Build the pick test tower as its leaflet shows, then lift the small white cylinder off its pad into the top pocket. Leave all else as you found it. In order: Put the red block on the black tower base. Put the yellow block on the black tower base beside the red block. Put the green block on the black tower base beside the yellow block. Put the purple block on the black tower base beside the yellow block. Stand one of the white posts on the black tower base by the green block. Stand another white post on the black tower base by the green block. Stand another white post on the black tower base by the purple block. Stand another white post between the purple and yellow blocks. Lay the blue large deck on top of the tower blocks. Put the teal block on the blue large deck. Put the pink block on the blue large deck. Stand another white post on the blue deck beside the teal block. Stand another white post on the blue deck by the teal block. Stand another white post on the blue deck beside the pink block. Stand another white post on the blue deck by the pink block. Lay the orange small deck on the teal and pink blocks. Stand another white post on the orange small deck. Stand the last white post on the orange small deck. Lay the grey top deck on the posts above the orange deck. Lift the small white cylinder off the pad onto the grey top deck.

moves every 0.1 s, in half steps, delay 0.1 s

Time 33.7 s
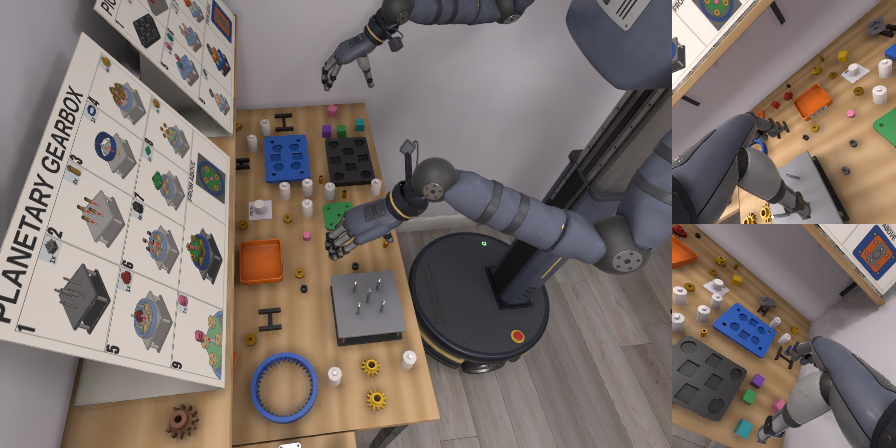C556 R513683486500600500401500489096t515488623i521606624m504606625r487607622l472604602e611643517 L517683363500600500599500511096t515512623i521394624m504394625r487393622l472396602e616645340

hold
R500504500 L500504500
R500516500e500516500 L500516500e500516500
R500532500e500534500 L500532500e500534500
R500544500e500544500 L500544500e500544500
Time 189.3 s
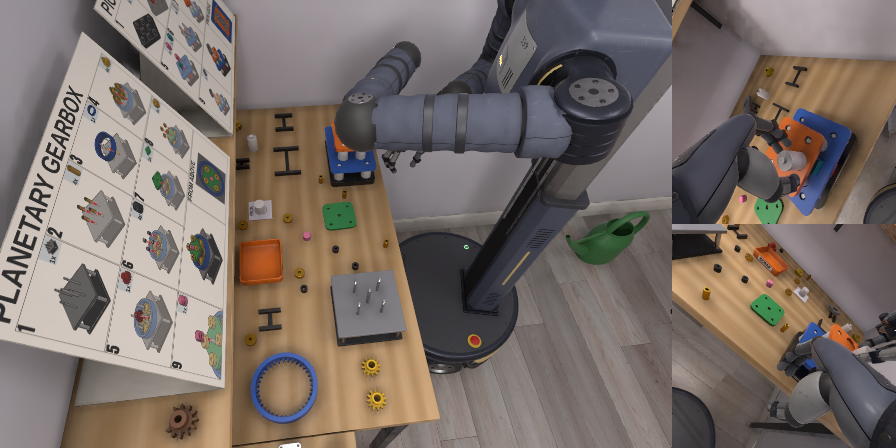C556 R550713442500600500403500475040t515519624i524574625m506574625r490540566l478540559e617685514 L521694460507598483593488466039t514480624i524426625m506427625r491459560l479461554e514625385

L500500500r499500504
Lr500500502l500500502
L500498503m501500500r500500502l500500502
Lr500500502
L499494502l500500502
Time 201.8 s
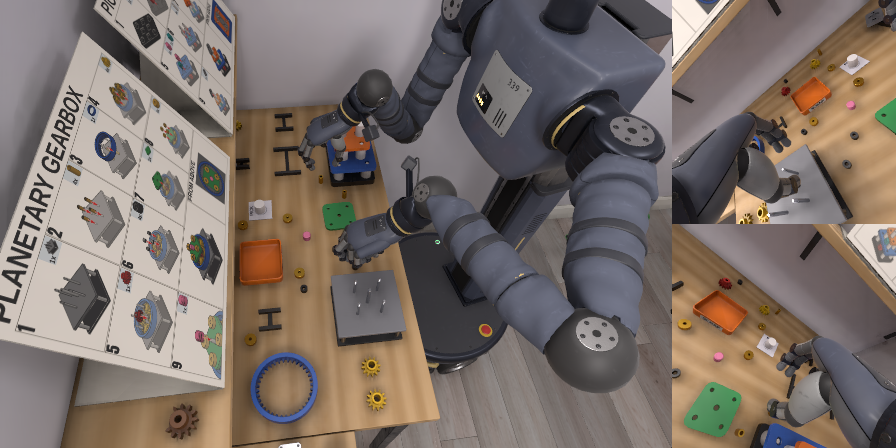C556 R497689421500600500400500491039t515519624i524574625m506573626r490540566l478539560e552701466 L517689360500600500600500509039t515481624i523426625m507427625r490460566l479461560e577624290

hold
hold
R486498507502490501500t500498500i500502500m500503500
R470496514500480503500t500490500i500510500m500511500
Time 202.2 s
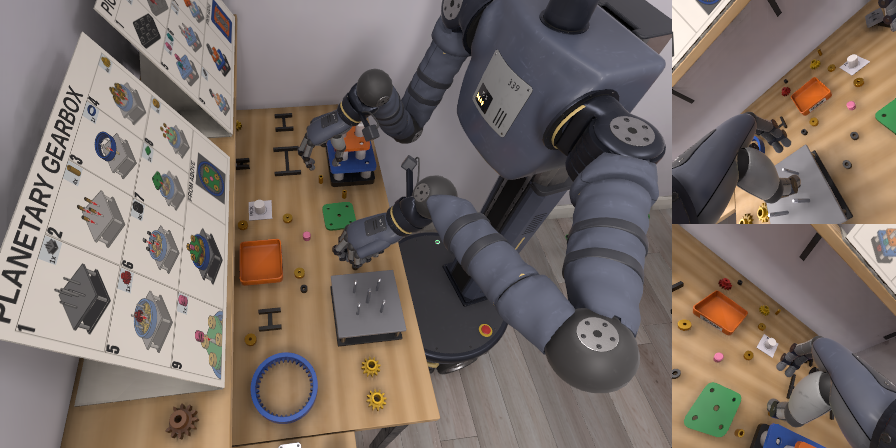C556 R497689421500600500400500490040t515519624i524574625m506573626r490540566l478539560e551700467 L517689360500600500600500509039t515481624i523426625m507427625r490460566l479461560e577624290

R451500522502468504500t500488500i500512500m500512500e465490559
R437508526501456506500e458484582
R424520533499448507500
R414530533499446507500
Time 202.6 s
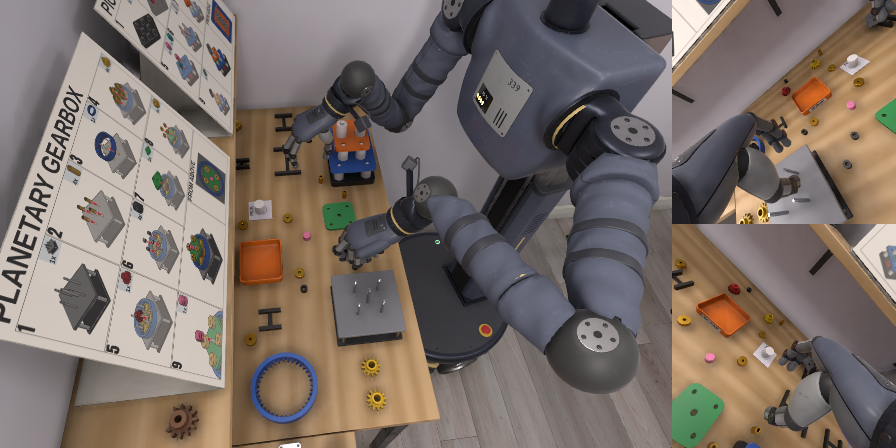C556 R485690426497600501407497464063t515508624i524586625m506585626r490540566l478539560e544697481 L517689360500600500600500509039t515481624i523426625m507427625r490460566l479461560e577624290

R406538536499448507500m500501500
R399540544498450509500
R399542551496454507500
R402542554495460506500
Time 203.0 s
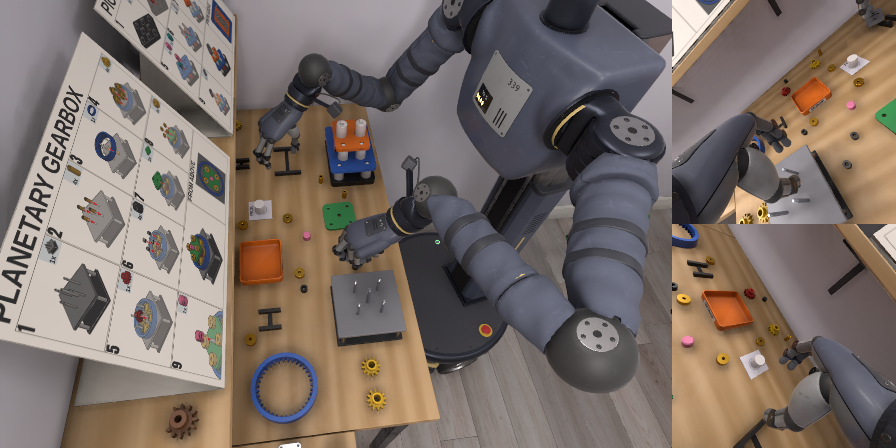C556 R467697433493600499425494434064t515507624i524586625m506586626r490540566l478539560e539693492 L518689360500600500600500509039t515481624i523426625m507427625r490460566l479461560e577624290

R405548549496468505500
R410556543498474506500
R416570537499480504500
R415576534499484504500
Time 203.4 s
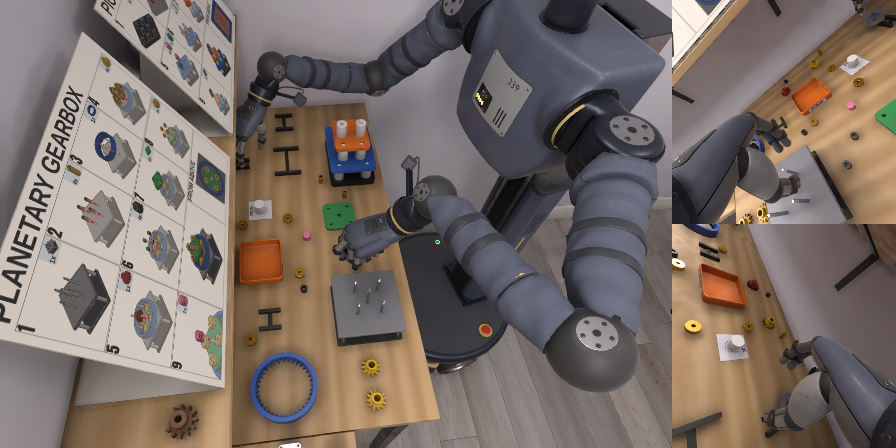C556 R447707443490599495444490418064t515507624i524586625m506586626r490540566l478539560e531686498 L517689360500600500600500509039t515481624i523426625m507427625r490460566l479461560e577624290

R413554537499490502500
R414526538499492502500
R440514529
R473516514
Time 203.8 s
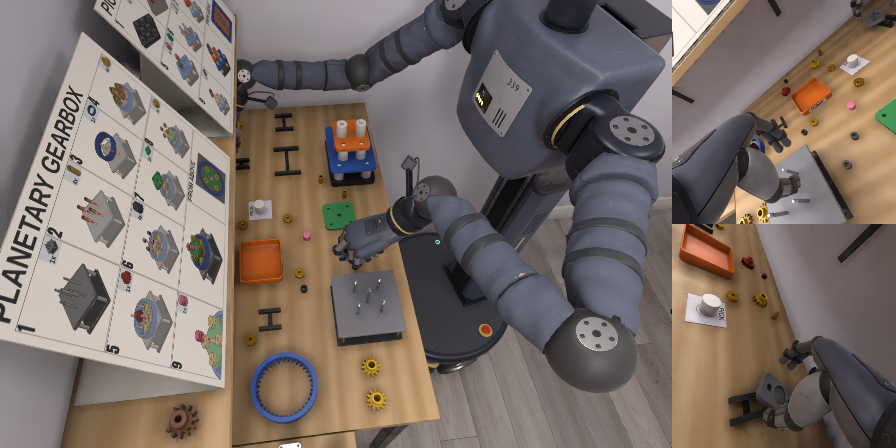C556 R428718452490599493452489413064t515507624i524586625m506586626r490540566l478539560e519679493 L517689360500600500600500509039t515481624i523426625m507427625r490460566l479461560e577624290

R493512505
R500504500
hold
hold
